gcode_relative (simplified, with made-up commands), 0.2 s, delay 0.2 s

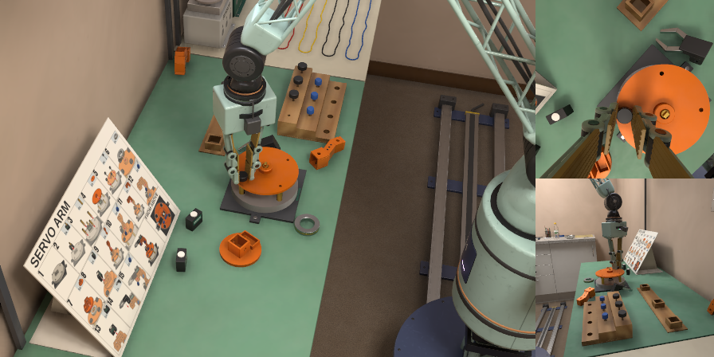R 696 16 101, 1 -2 -100, -83 -56 0, 24. Base. Camera 419 1253 1339, 12 -70 -71, -98 -21 4

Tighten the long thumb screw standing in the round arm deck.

G91 G1 X0.0 Y-0.3 Z-0.6 A0.1 B-0.1 C-17.2 S14.6
